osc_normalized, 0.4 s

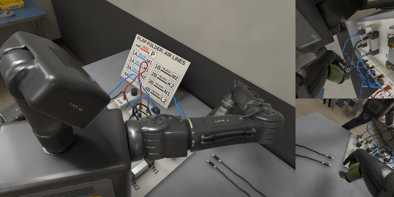R 177 -578 110, -14 -6 -99, -39 92 0, 12, tips 15 28 125, 15 65 125, 6 44 74, -10 40 66, -22 39 60. L 311 -80 217, 18 -92 -34, 98 19 0, 11, tips 15 -28 124, 15 -66 125, 6 -43 74, -10 -40 66, -21 -39 60. Base. Camera -228 -118 826, 68 -19 -71, -22 -97 6

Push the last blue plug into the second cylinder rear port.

[0.033, 0.063, -0.098, -0.046, 0.131, 0.003, 0.76, 0.000, 0.000, 0.000, 0.000, 0.000, 0.000, 0.000, 0.000, 0.000, 0.000, 0.000, 0.000, 0.000, 0.000, 0.000, -0.003, 0.001, 0.001, 0.000, 0.000, 0.000, 0.76, 0.000, 0.000, 0.000, 0.000, 0.000, 0.000, 0.000, 0.000, 0.000, 0.000, 0.000, 0.000, 0.000, 0.000, 0.000, 0.000, 0.000, 0.000]
